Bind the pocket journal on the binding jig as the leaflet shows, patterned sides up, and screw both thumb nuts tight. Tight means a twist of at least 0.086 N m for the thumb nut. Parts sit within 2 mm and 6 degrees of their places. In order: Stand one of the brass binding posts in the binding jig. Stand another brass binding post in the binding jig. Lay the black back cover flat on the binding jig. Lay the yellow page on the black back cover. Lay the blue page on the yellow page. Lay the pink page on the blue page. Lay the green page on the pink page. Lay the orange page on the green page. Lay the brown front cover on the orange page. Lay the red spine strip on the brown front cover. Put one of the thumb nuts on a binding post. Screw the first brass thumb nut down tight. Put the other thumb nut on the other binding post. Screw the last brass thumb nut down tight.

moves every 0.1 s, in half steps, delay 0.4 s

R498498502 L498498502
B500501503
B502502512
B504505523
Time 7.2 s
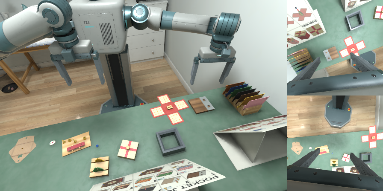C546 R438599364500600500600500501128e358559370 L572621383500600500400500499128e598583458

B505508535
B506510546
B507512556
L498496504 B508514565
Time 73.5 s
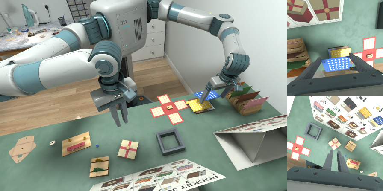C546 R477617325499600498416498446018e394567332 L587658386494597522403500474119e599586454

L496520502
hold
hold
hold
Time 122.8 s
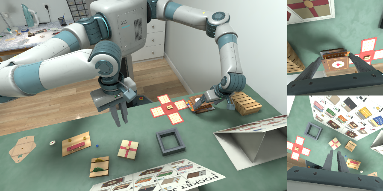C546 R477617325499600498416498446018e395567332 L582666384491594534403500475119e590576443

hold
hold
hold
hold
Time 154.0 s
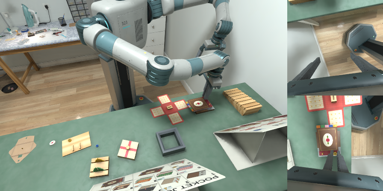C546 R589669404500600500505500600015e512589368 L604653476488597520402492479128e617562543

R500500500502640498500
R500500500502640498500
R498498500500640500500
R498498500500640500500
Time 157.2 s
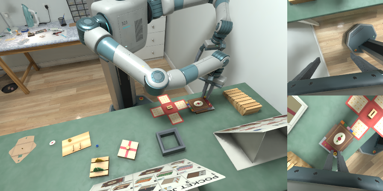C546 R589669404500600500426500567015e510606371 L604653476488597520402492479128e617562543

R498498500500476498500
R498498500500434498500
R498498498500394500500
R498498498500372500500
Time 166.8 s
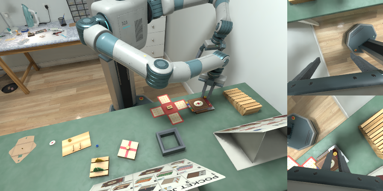C546 R589670404500600500594499465021e512592368 L604653476488597520402492479128e617562543

R496498500500360500500
R496498500500360500500
R498498500500360500500
R498498500500362500500
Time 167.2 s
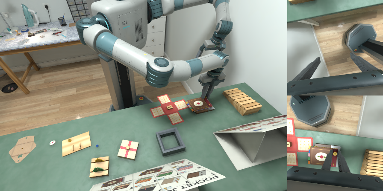C546 R589670404501600500591499541021e512590368 L604653476488597520402492479128e617562543

R498496500500368500500
R496496500500404500500
R496498500500446500500
hold
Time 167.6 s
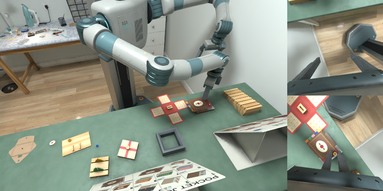C546 R589670404500600500536499593021e512589368 L604653476488597520402492479128e617562543

R496498500500494500489
R498498500
hold
hold
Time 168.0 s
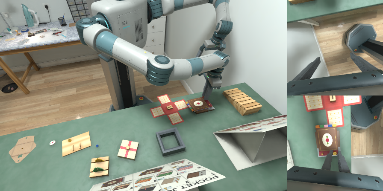C546 R589670404500600501494499600021e512588368 L604653476488597520402492479128e617562543

R498498500500508500500
R498498500500544500500
R498498500500586500500
R498498502500618500500
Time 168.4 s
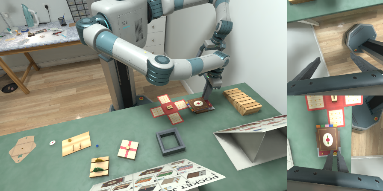C546 R589670404500600501494499600015e513588368 L604653476488597520402492479128e617562543

R498498502500634500500e500516504
R498498500500638500500
R498498500500640500500
R498498500500640500500
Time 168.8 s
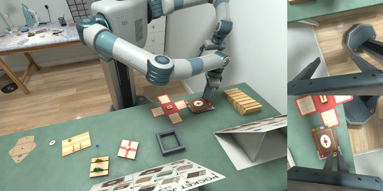C546 R589670404500600501530500595015e513589368 L604653476488597520402492479128e617562543

R498498500500640500500
R498498500500640500500
R496498500500640500500
R496498500500640500500
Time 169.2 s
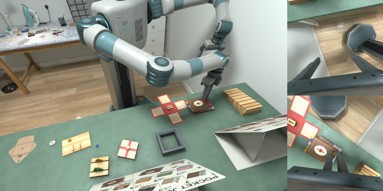C546 R589670404500600500588500547015e512591368 L604653476488597520402492479128e617562543

R496498500500640500500
R496498500500640500500
R496498500500640500500
R496498500500640500500e502522508
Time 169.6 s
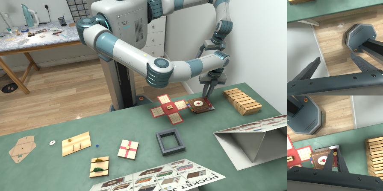C546 R589670404500600500596500471015e512592369 L604653476488597520402492479128e617562543

R496498500500640500500
R496498500500640500500
R496498500500640500500
R496498500500640500500
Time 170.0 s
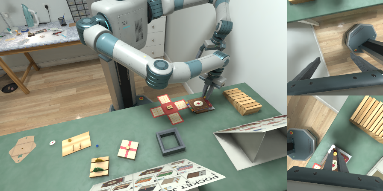C546 R589670404500600500547500412015e512594369 L604653476488597520402492479128e617562543

R496498500500640500500
R496498500500640500500
R496498500500640500500
R496498500500640500500
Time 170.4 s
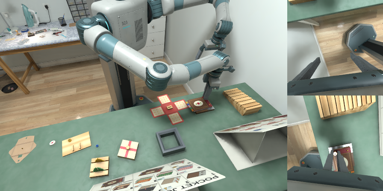C546 R589670404500600500471500404015e511597369 L604653476488597520402492479128e617562543

R496498500500640502500
R496498502500640502500
R496498502500640500500
R496498502500640500500
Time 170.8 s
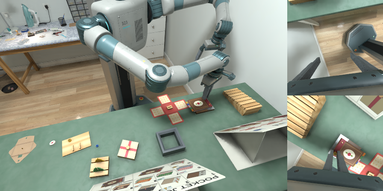C546 R589670404500600500412500453015e511600370 L604653476488597520402492479128e617562543

R496498502500634500500
R496498502500598500500
hold
hold
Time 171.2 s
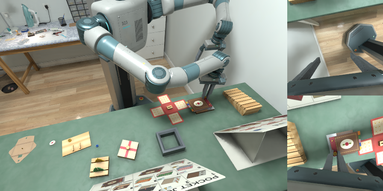C546 R589670404500600500404500529015e510603370 L604653476488597520402492479128e617562543

hold
hold
hold
R496498500502500500515
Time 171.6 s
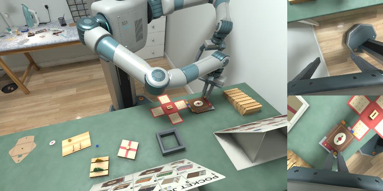C546 R589670404500600500425500566015e510605371 L604653476488597520402492479128e617562543

R496498500502500500506
hold
hold
R498498500500478500500
R498498500500436500500
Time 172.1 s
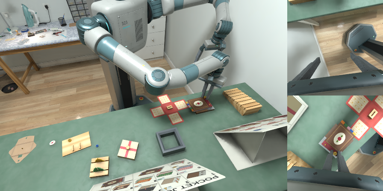C546 R589670404500600500425500566028e510605371 L604653476488597520402492479128e617562543

R498498500500396500500
R498496500500372500500
R498496500500362500500
R498496500500360500500
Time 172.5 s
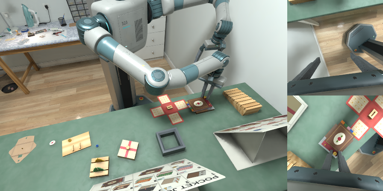C546 R589670404500600500421500562021e510605371 L604653476488597520402492479128e617562543

R498498500500360500500
R498498500500360498500
R498498500500360498500
R496498500500360500500
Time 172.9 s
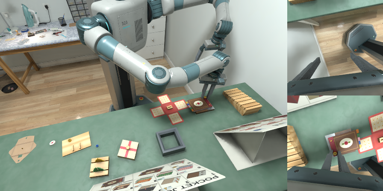C546 R589670404499600500400499497021e511601370 L604653476488597520402492479128e617562543

R498496498500360500500
R498498500500360500500
R498498500502360500500
R498498500500360500500
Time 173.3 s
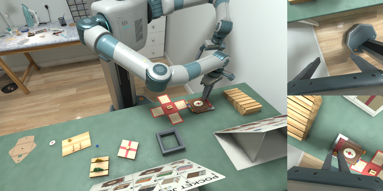C546 R589670404500600500431499427021e511597369 L604653476488597520402492479128e617562543

R498498500500360500500
R498498502500360500500
R496498502500360500500
R496498502502360500500e502498502
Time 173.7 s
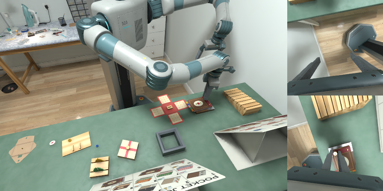C546 R589670404500600499503499400021e512595369 L604653476488597520402492479128e617562543

R496496500502360500500
R498496500500360500500
R498498500500360500500
R496498502500360500500
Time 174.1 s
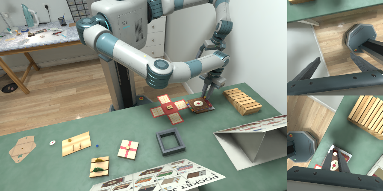C546 R589670404500600499573499431021e512593369 L604653476488597520402492479128e617562543

R496498502500360500500
R496498500500360500500
R496498500500360500500
R496498500500360500500
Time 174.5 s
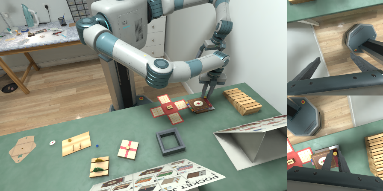C546 R589670404500600500600500503021e512591368 L604653476488597520402492479128e617562543

R496498500500360500500
R496496500500360500500
R498496500500384500500
R498496500500426500500
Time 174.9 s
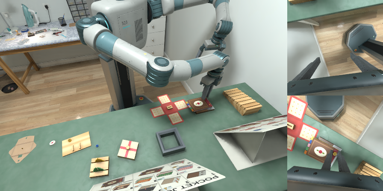C546 R589670404500600500569500573021e512590368 L604653476488597520402492479128e617562543

hold
hold
R496498500500498500489
hold
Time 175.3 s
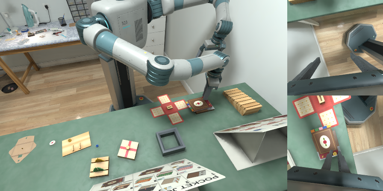C546 R589670404500600500503500600021e513588368 L604653476488597520402492479128e617562543

hold
hold
R496500500500524500500
R498500500500566500500
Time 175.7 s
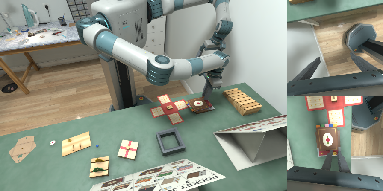C546 R589670404500600500494500600015e513588368 L604653476488597520402492479128e617562543

R498500500500606500500
R498498500500630500500
R498498502500638500500
R498498502500642500500
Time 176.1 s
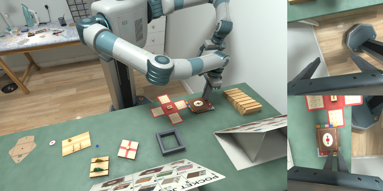C546 R589670404500600500500500600015e513589368 L604653476488597520402492479128e617562543

R498498500500642500500
R498498500500642498500
R498498500500642498500e500520504
R498498500500642500500
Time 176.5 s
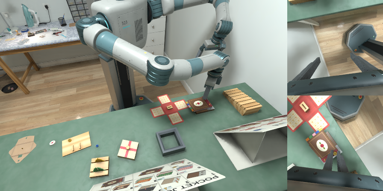C546 R589670404500600500565500576015e512590368 L604653476488597520402492479128e617562543

R498500500500644500500
R498500500500644500500
R496498500500644500500
R496498500500642498500
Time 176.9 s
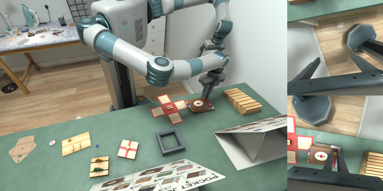C546 R589670404500600500600500507015e512592368 L604653476488597520402492479128e617562543

R496498500500642498500
R496498500500642500500
R496498500500642500500
R496498500500642500500
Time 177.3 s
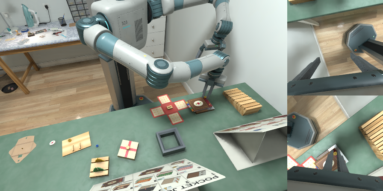C546 R589670404500600499574500433015e512594369 L604653476488597520402492479128e617562543

R496498500500642500500
R496498500500644500500
R496498500500644500500
R496498500500644500500
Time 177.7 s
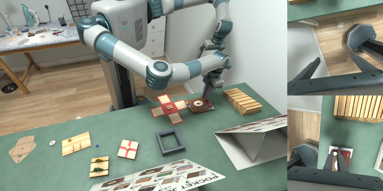C546 R589670404500600499504499400015e512596369 L604653476488597520402492479128e617562543

R496498500500642500500
R496498500500642500500
R496498500500618500500
R496498500500576500500
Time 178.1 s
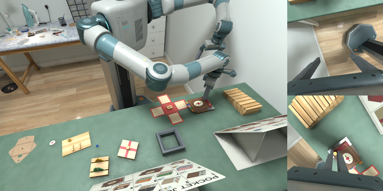C546 R589670404499600500431499428015e511598370 L604653476488597520402492479128e617562543

R496498500500536500500
hold
hold
hold
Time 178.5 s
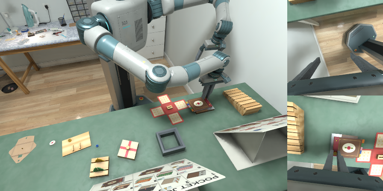C546 R589670404500600500400500493015e511601370 L604653476488597520402492479128e617562543

R496498500500500500514
R496498500500500500506
hold
hold
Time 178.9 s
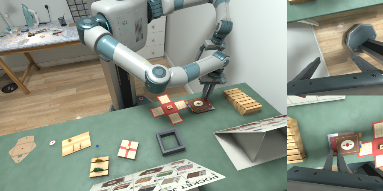C546 R589670404500600500400500502015e511601370 L604653476488597520402492479128e617562543

R498498502500494500500
R498498502500456500500
R498498500500414500500
R498498500500380500500
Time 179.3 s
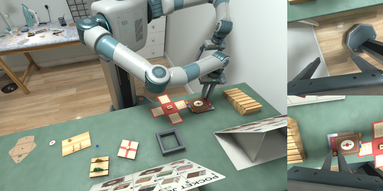C546 R589670404499600500400499502021e511601370 L604653476488597520402492479128e617562543

R498498500500366500500
R498498500500362500500
R498498500500362500500
R500496500500360498500
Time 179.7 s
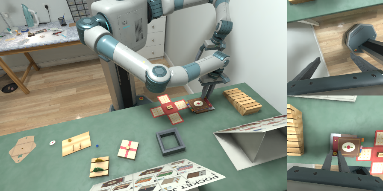C546 R589670404499600500406499466021e511600370 L604653476488597520402492479128e617562543

R498498502502360500500
R498498500502360500500
R498498500500360500500
R498496500500360500500
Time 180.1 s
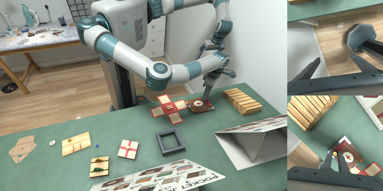C546 R589670404499600499456499410021e512596370 L604653476488597520402492479128e617562543

R496496502500360500500
R496498502502360500500
R496498502502360500500
R498498500502360500500
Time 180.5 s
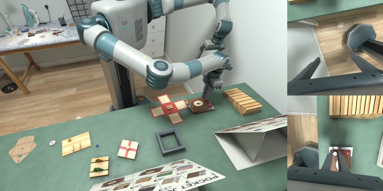C546 R589670404500600499533499406021e512594369 L604653476488597520402492479128e617562543

R498498500500360500500
R496498500500360500500
R496498502500360500500
R496496502500360500500
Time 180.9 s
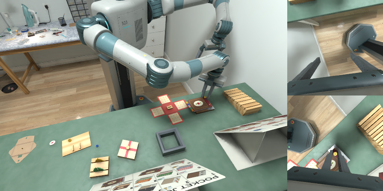C546 R589670404500600500590500456021e512592369 L604653476488597520402492479128e617562543

R496498500500360500500
R496498500500360500500
R496498498500360500500
R496496500500360500500
